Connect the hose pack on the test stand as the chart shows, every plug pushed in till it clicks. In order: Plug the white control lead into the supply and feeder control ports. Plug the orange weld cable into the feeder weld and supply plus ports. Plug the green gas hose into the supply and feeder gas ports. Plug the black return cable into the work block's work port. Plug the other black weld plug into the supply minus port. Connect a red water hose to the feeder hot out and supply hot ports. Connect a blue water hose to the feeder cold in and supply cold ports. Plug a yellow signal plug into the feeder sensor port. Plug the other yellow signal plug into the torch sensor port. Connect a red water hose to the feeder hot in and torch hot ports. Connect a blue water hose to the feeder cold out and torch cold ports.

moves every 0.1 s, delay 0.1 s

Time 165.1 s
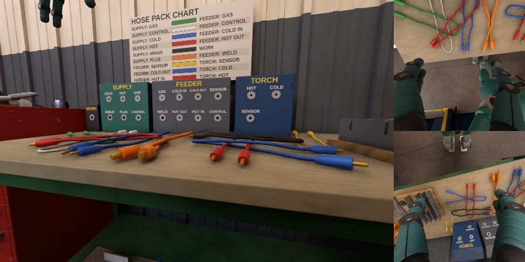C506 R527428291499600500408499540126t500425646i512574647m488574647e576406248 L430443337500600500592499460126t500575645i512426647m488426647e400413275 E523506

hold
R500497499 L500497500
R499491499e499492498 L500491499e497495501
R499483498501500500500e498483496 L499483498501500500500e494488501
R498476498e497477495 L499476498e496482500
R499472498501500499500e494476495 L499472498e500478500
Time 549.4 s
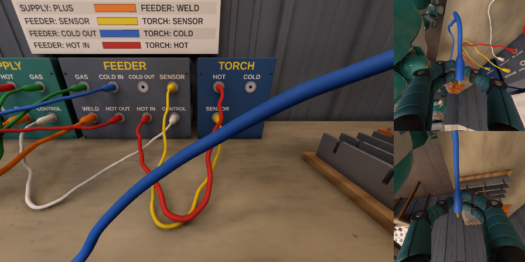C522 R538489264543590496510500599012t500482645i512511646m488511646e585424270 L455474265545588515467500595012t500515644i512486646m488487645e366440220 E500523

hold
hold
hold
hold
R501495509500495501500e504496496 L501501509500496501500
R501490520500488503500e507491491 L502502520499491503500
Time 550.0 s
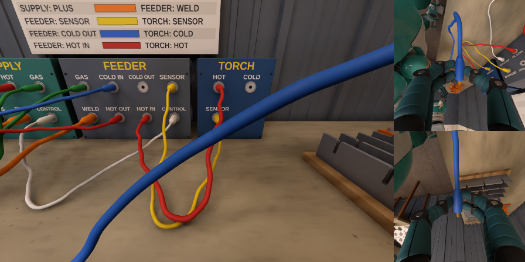C522 R538489265544590496509500600012t500482645i512511646m488511646e585423270 L455474265544588516467500594012t500515644i512486646m488487645e366440220 E500523

R501487531500481505500e511494490 L504503531498486504500e509496532
R501485538499475506500e514496490 L504503538498482504500
R502484540499471506500e516498490 L505502539498480505500
R502488538499469505500t500525488i500477488m500482491e514506496 L504505538497478505500
R502492536499468504500t500528486i500475487m500479490e515512500 L504504536497477504500
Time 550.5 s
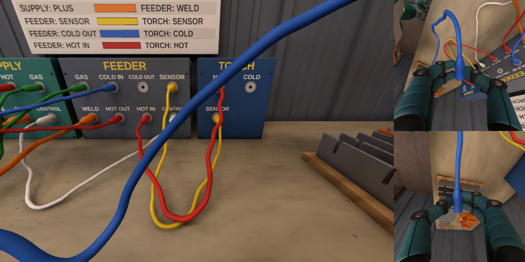C522 R538481283533594511467500594012t500482645i512511646m488511646e591421265 L457476283532592523440500580012t500515644i512486646m488487645e371438237 E500523

R501493534498467503500t500523489i500479489m500484492e514510499 L503502534498478503500
R501496531498467502500t500522490i500480490m500484493 L503503531497478503500
R501498529498468502500 L503502529497478503500
R502501529498468502500 L504505528497478502500
R502505530497468502500 L504508530497478502500
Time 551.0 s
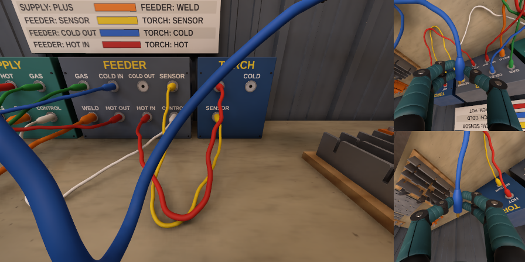C522 R539478301518596523420500560012t500482645i512511646m488511646e598427265 L458477301515595527413500549012t500515644i512486646m488487645e382436253 E500523

R501511534496468502500 L503513533496478502500
R501517537494469502500 L503520536495479502500e524503525
R501526539492474502500t500524489i500478488m500483492 L504529538494482502500e524507525
R501533539490480502500t500527487i500475487m500481491 L504535538493487501500e524513525
R500540537489485501500t500529484i500473485m500479489 L503542536493491501500e522520525
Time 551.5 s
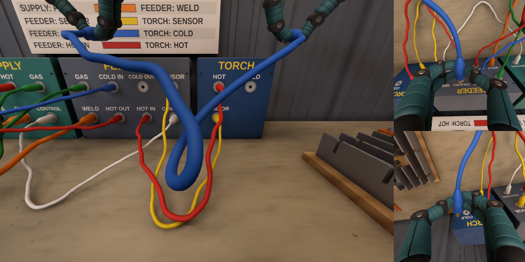C522 R539488320502599517401500511012t500482645i512511646m488511646e601437270 L460488320503598521401500514012t500515644i512486646m488487645e394437267 E500523

R500540534490490500500t500531483i500472484m500477488 L502542534494494501500e521521522
R499538532492493500500 L503539532496496500500
R498530531495495500500 L504531531497497500500
R497523526497497500500 L503523526
R497515520 L503515520
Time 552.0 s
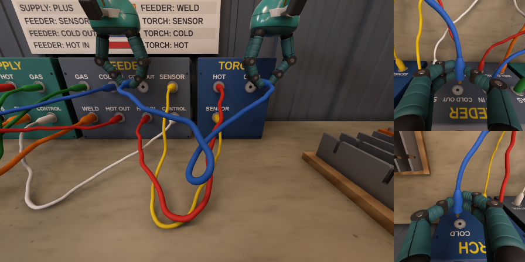C522 R539507338500600501400500496011t500482645i512511646m488511646e589451280 L462508337500599511400499503012t500515644i512486646m488487645e406448279 E500523

R498506511 L502506511
hold
hold
hold
hold
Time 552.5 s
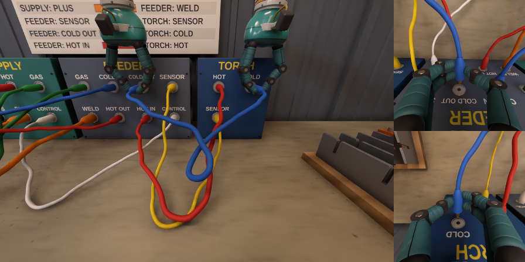C522 R538510342500600501400500495011t500482645i512511646m488511646e584454283 L463511341500599512400499504012t500515644i512486646m488487645e410451281 E500523

hold
hold
hold
R500499505497499500500 L500499506497502500500
R500498509495498499500 L500499512496503500500
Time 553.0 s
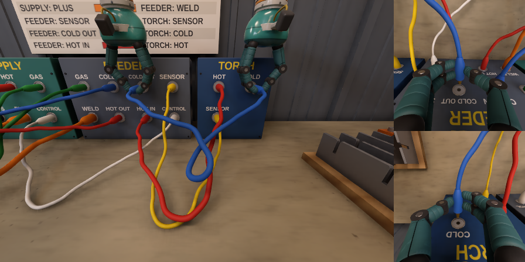C522 R538510342500600501400500495011t500482645i512511646m488511646e584454283 L463511341500599511400499504012t500515644i512486646m488487645e410451281 E500523

R499499510 L501500512497502499500
R500500508499499500500 L500500508
R501499506 L500499506
R500499505 L500500506
R500500506 L500500506
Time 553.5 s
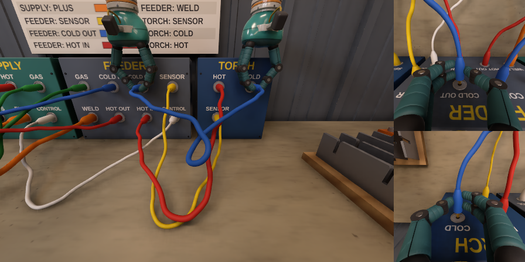C522 R538509346500600496400500494011t500482645i512511646m488511646e577455285 L463511347501600507400501506012t500515644i512486646m488487645e415453283 E500523

R500501506 L500500505
Rt500530484i500471483m500478489 L500500503
hold
hold
hold
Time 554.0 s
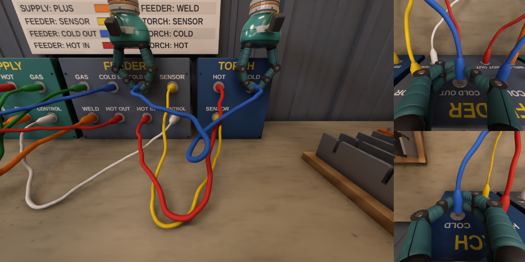C522 R538510348500600497400500494011t500482645i512511646m488511646e575455286 L463511348501600508400501506012t500515644i512485646m488487645e417453284 E500523

hold
R500500504502500500500 L500500504
R500500508503500500500 L500500507
R500500510505499500500 L500500509
R500500509507499501500 L500500511
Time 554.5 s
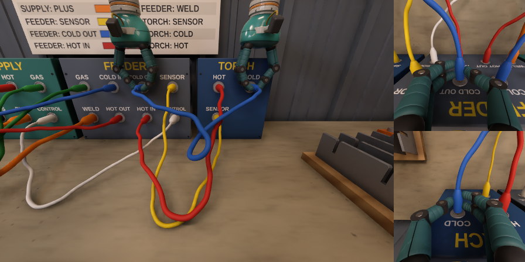C522 R538510350500600499400500494011t500482645i512511646m488510646e575455286 L463511350501600507400501506012t500515644i512485646m488487645e418454285 E500523

R500499511507500501500 L500500511501500500500
R500499513506500501500 L500501512
L499501512t500471485i500526487m500523489
Rt500532482i500474487m500477488 Lt500470483i500524488
hold
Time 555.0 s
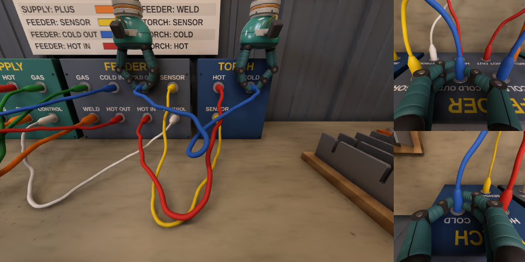C522 R538510352500600507400500494011t500482645i512511646m488510646e578455286 L463511352501600507400500506012t500515644i512486646m488487645e421455286 E500523

hold
hold
R500499504 L500500504
R500499500502500500500t500525488i500480491m500482491 L500500500t500477488i500519492m500518492
R500499500t500509497i500493498m500494498 L500500500t500492497i500507498m500506498
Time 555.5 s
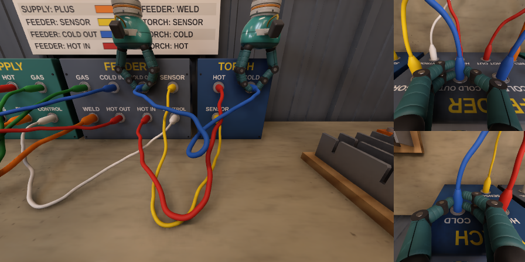C522 R538510351499600507400500494011t500482645i512511646m488511646e579455285 L463511351501600508400500506012t500515644i512485646m488487646e421454286 E500523

Rt500499500i500501500m500501500 Lt500501500i500499500m500499500
Rt500498500i500502500m500502500 Lt500502500i500498500m500498500
R500497501t500501499i500499499m500499499 L500498500t500499500i500500499m500500499
R500489498t500500499i500500499m500500499 L500490497t500500499i500500499m500500499e498490498
R501480492t500495500i500507500m500507500 L498480492t500506500i500494500m500493500
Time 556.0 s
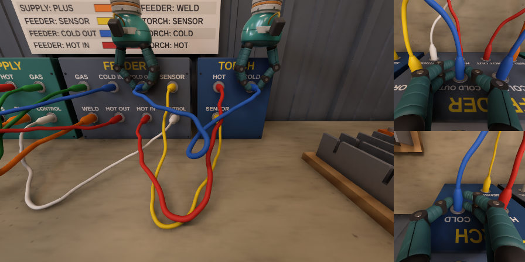C522 R538509350500600508400500494016t500480645i512514647m488512646e580455284 L463510351501600508400501506016t500518644i512483646m488485646e419454285 E500523

R508476480501499500500t500491500i500512500m500512500 L492475481501501500500t500508501i500492501m500491501
R518477468502499500500t500494501m500511501e538482481 L484476469502502500500m500491501
R528484455502498500500e552484472 L474482456503503500500t500504501
R535490446502497501500m500504500e559489464 L466489448503503500500i500498500
R539495443502497501500m500502500e559494457 L462494444503503500500
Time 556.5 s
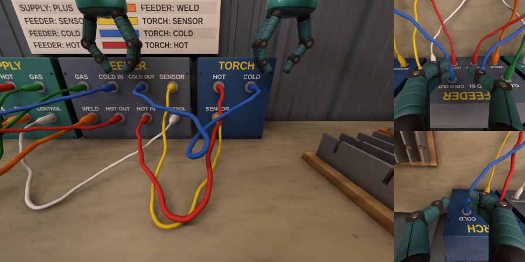C522 R547498334499599512400500491033t500473645i512524646m488523647e595447276 L454499335501599512400500509031t500525645i512476647m488476646e405445277 E500523

R539494443503497501500e554494451 L462493443503504499500t500501500
R539493443503497500500e548492446 L462493443502504499500
R538495444502497500500 L463495444502504500500
R534495450502497501500 L467494450502503500500
R530495457501498501500 L472495458501503500500
